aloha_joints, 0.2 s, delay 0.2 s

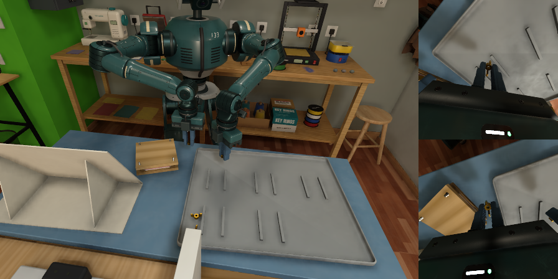R joints 98 29 -109 99 -85 74 -90, 459 -101 77, 1 0 -100, 37 93 0, 14. L joints 98 1 -116 57 -68 74 162, 559 10 79, 0 0 -100, 93 37 0, 14. Torso joints 374. Base. Camera 1183 -187 620, -79 18 -59, 20 98 3
[1.717, 0.023, -2.031, 0.988, -1.187, 1.287, 2.821, 0.12, 1.714, 0.508, -1.894, 1.721, -1.490, 1.297, -1.574, 0.12, 0.374, 0.000, 0.000, 0.000]

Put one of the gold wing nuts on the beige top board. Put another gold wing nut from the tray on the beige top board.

[1.718, 0.021, -2.032, 0.987, -1.188, 1.288, 2.822, 0.08, 1.714, 0.511, -1.894, 1.723, -1.490, 1.296, -1.575, 0.08, 0.374, -0.008, -0.036, 0.007]
